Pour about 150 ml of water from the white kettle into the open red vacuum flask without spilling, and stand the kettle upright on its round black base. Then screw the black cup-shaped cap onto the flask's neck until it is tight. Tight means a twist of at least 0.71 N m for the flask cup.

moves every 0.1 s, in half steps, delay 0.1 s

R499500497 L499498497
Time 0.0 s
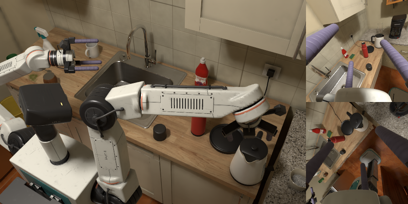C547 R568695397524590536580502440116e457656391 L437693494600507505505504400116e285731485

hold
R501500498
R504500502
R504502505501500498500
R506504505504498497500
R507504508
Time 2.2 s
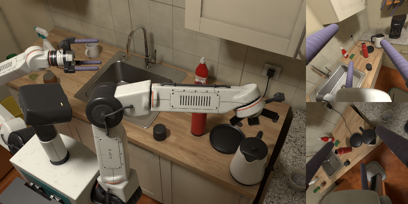C547 R583708424538579548583494444116e460657394 L437693493600507505505503400116e285731485

R518524539505500491500e504502505
R517524541503500490500e506504505
R516528538504502488500e503502506
R516528538504502488500e503502508
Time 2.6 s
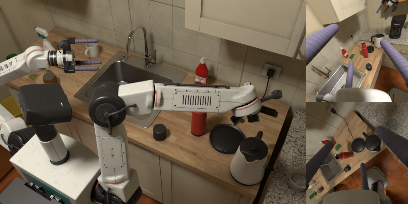C547 R587714434544575550582489444116e461657395 L437693493600507505505503400116e286731485

R515528537502502488500e505502507
R513532536501502489500e505502507
R510532532499502488500e505502507
R508534531499502488500e505502507
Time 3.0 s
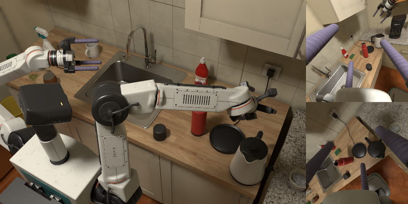C547 R590721443550570550580483443116e462658396 L437693493600507505505503400116e285731485

R507534531499504488500e505504507
R506536528498504487500e507504508
R505536525498504487500e507502508
R503538524495504488500e510502507
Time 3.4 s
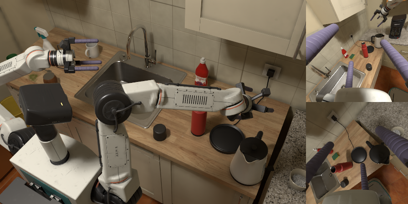C547 R591730450558566547577475441116e463658398 L437693493600507505505503400116e285731485

R504538522493504487500e512504506
R502538522493502487500e514504507
R501538521491502486500e517502507
R499540520489502487500e520502506
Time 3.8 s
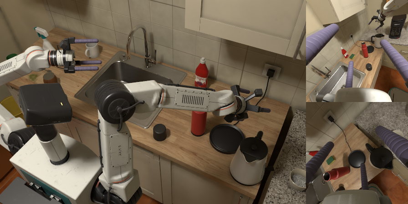C547 R592738456565563543573465441116e466658399 L437693494600507505505503400116e285731485

R499540520489500487500e524504506
R501536521489498487500e527504505
R500534522485498485500e532504503
R500532522484496487500e536506501
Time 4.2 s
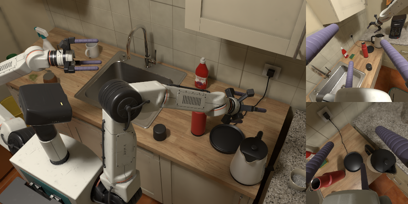C547 R592747461571560537569452445116e472659399 L437693494600507505505503400116e285731485

R500530525484494487500e540506501
R500528527483494485500e546508499
R500522530483494485500e549508496
R501520528484494487500e549510496
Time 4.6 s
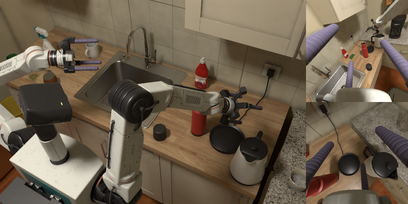C547 R591754467576556532565438456116e481660398 L437693494600507505505503400116e285731485

R500516525484494487500e552512496
R500512525484494487500e554514492
R500510525483496489500e556516493
R501506521483498489500e556518493
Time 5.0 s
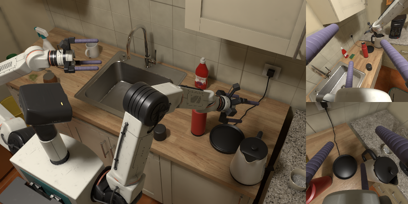C547 R592758474580553529560427467116e492663397 L437693493600507505505503400116e285731485

R500504518485498490500e554520492
R502502514487498491500e552522491
R502498510486500493500e552522491
R500496504486502493500e550524490
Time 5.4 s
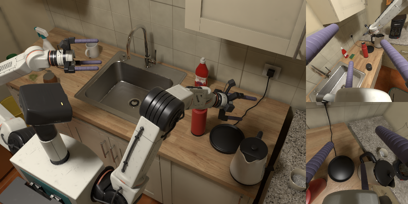C547 R592759478584550523554419477116e503667394 L437693494600507505505503400116e285731485

R499496502485504494500e548526491
R501496498487504495500e546526490
R503494495488506498500e546526490
R501494489487506500500e544526489
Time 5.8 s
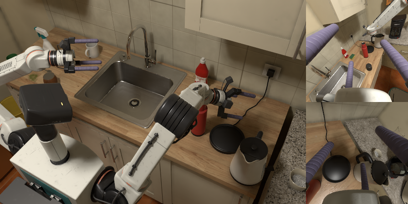C547 R592758479586549515551415485116e513672391 L437693494600507505505503400116e285731485

R501494485487506500500e540528489
R502492483488508501500e538528488
R501492480487508502500e538528488
R500494478488508505500e535528489
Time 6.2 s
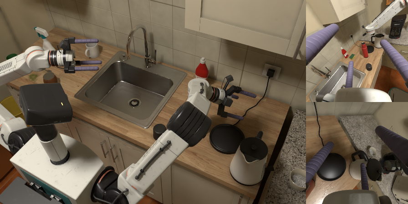C547 R592756476586550505551414491116e522678387 L437693493600507505505503400116e285731485

R500496475489510508500e532528490
R498494474489510508500e532528490
R499494472489510508500e531528489
R500496470488508510500e528528490
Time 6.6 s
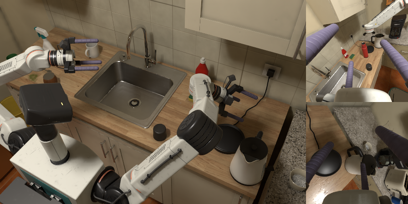C547 R592756471583555495555417495116e529683383 L437693493600507505505504400116e285731485

R498498470490508511500e524526488
R498498470492510511500e523524490
R498498470492510511500e523524491
R496498469492508511500e519524490
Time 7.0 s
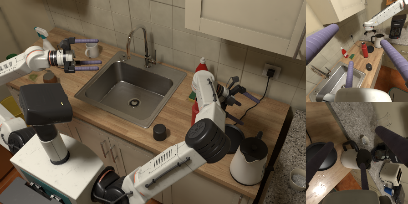C547 R592755465578561485562421497116e534689379 L437693493600507505505504400116e285731485

R496500469494508512500e517524489
R495500470494508512500e517522489
R494498472494506512500e516520490
R494498472495506513500e516520490
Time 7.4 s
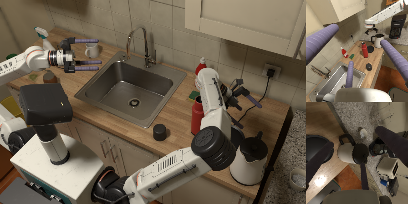C547 R591756458570567478569427498116e538693376 L437693493600507505505504400116e285731485

R496500473495506513500e514520491
R495500475496506512500e512518495
R494502477496506512500e510516494
R493500478499504511500e509514496
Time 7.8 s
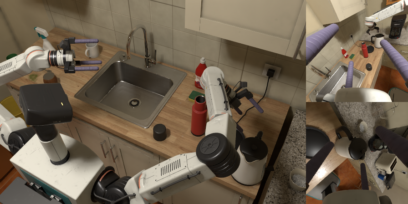C547 R590756453563573473575434497116e540697373 L437693493600507505505504400116e285731485

R494500481499504511500e509514496
R493498483497504510500e508512497
R495500484498504508500e505510498
R496500487499502506500e505510498
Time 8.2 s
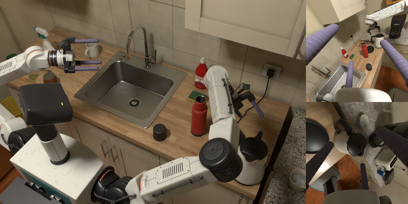C547 R589756449556577470580441496116e542700371 L437693493600507505505504400116e285731485

R496498487499502506500e505508498
R495498488499502506500e504506500
R496500491500502504500e502506501
R497498494e501504503
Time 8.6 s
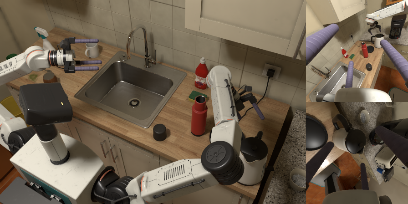C547 R588756447552580469583444495116e543701369 L437693493600507505505504400116e285731485

R498498495
hold
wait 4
R497496496
hold
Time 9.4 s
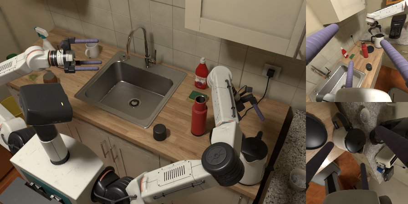C547 R588757447551580468583445495116e543702369 L437693493600507505505504400116e285731485

hold
L501502498502500501500
R501506503499500502500 L513516496506500505500
R503514506 L529534492510500512500
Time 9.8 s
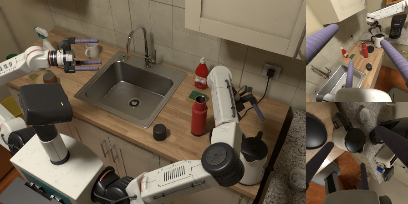C547 R588756447551580468583445495116e543702369 L438694493600508505505505400116e286730486

R508518511 L549558492515500519500
R512520515 L566576490521498525500
R517520523 L575586490525498529500
R521520529 L575588490527498530500
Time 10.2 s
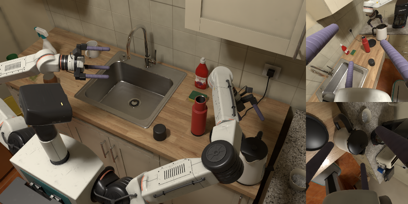C547 R590761450550580468584445495116e544704374 L450708492597523508503518402116e296717491

R520518535 L573588491525498529500
R522518536502500501473 L569584489525498526500
R522516536 L568582490524500524500
R523510534501500498500 L570580491524500519500
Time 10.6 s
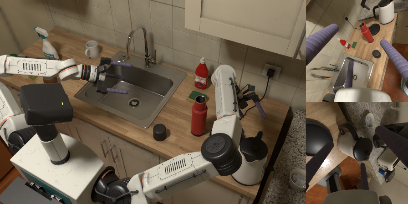C547 R596766458549581468584446494112e544706383 L467727490590541514498537407116e315699497

R521508533501500498463 L572582492526498516500
R517510527 L573580491525500513500
R517512520 L573578491525500508500
R512516511 L570574491526500502500
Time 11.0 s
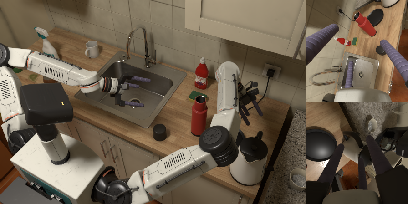C547 R601768465550581468584446494065e543709391 L484746489585548522492553415116e341691501

R508522506 L568572490523502499500e614526532
R506526501 L565568491522504493500
R504528497 L563564492522504489500
R504528497 L563562492523504487500
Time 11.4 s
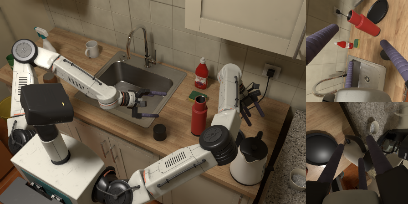C547 R603774467550581468584446494065e544712392 L499762488586543528491567426116e365698507

R504532497 L567564492522506484500
R505536496 L570568491523508483500
R505538494 L571572494523506483500
R504536493 L573574495520506483500
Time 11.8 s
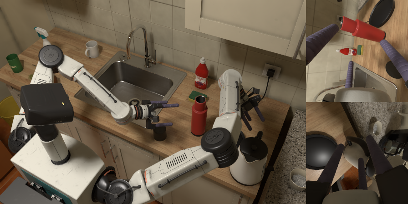C547 R605783466550580468584446494065e546716392 L515777486591528530495579439116e386714511

R504530493 L568574499516506486500
R501526494 L560568506510502489500
R500520496 L545554510
R499516497 L531540509501500498500
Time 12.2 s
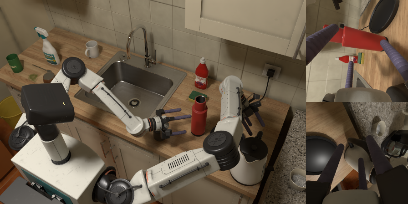C547 R606790465550581468584446494065e547719392 L530794486594518530500585448116e400730510

R497508496 L514520507
hold
hold
L497498501
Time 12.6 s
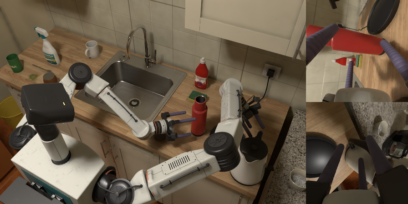C547 R607792465550580468584446494065e547720392 L533798488594518530501585448116e401733509

hold
hold
R497496501 L496496500
hold
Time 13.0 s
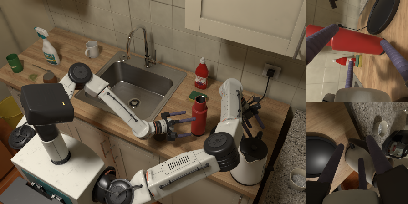C547 R607792465550581468584446494065e547720392 L534798488594518530501585448116e401733509

hold
hold
R505512494 L513500505
R515526488e508528502 L532502512
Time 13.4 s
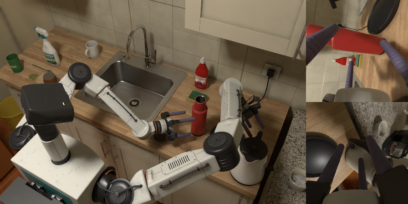C547 R607792465550581468584446494065e547721392 L534798488594518530501585448116e402733509

R524538483 L544504514
R527542483501500498500 L551506515
R525542482 L551506515
R523540483 L548504516
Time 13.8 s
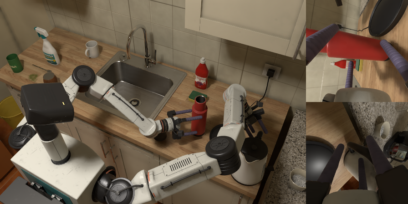C547 R613801462550580468584445494065e549727391 L545799492594518530501585448116e408737506

R520534483 L543504513
R516528486 L536504510
R507514490 L518502505
R500502496 L502500501
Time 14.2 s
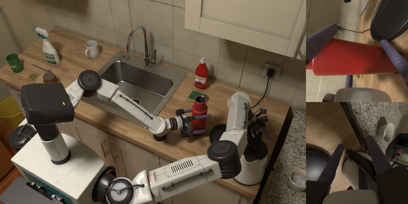C547 R618809458550580468583445494065e550730390 L554801495594518530501585448116e413741503

hold
R496494500500500500460 L496496500501500498460
R496496498500500500460 L497496501501500498460
R496498498500500500460 L498498499500500500460
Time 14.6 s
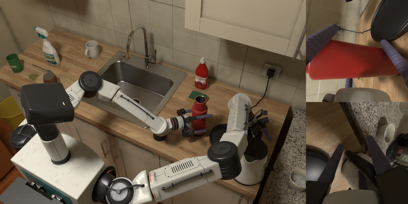C547 R618809458550580468583445494055e550730390 L554801495594517530501585448109e413741503

R498498499500500500460 L496498498500500500490
R498498499501500498490 L496498498500500500490
R497498501501498498490 L496498498500500500490
R497496501501498498490 L496496498
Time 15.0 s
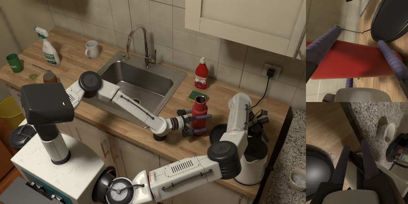C547 R618809458550581468584446494035e550730390 L554801495594517530501585448103e413741503

R497490501 L498490499
R498480499 L498480499
R498464499 L496466498
R496452498 L495458497
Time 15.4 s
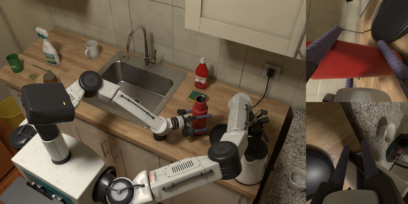C547 R618808459551580469583445494035e551729388 L555799495594517530501585447103e412739503

R491448495 L494452499
R488442496487500507500 L494454499
R489450499 L494464499
R491466500 L494476499
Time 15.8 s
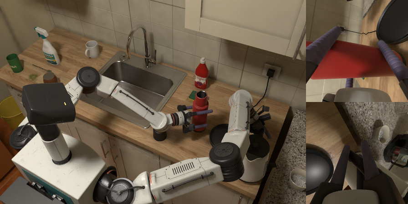C547 R618799458552580470583444494035e550725387 L555790495594517530501585448103e411733503

R495482497 L496486500
hold
R494488495490500506500
R491488495487500507500
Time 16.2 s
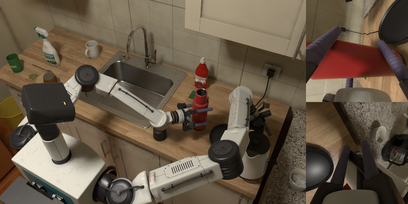C547 R618797459552580470583444493035e550724387 L555789495594517530501585448103e411732503

R491488495
R493490496490500506500
R493490496
R491490495490500506500
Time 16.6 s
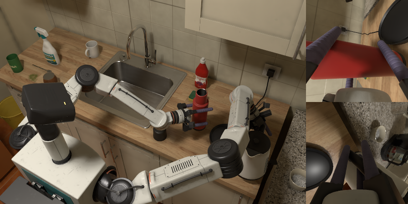C547 R618797459551580469583445494035e550724388 L554789495594517530501585448103e411732503

hold
hold
R489488494 L494494499
R489488492490500506500 L492492498
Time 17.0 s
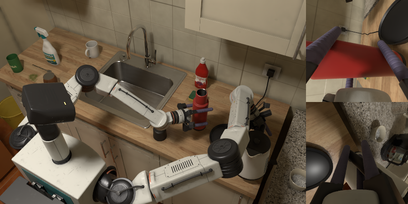C547 R618797459551580469583445494035e549724388 L554789495594517530501585448103e411732503

hold
hold
R491488495
hold
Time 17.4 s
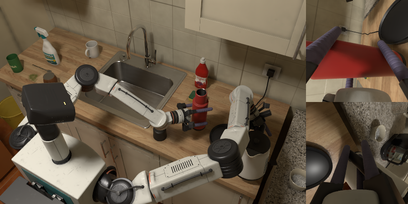C547 R618797458551580469583445495035e549724388 L554788495594517530501585448103e411731503

R491488495 L493494496
R485484503493498505500 L481492485
R476476512494496503500 L467488472
R461466523495494504500 L454484454
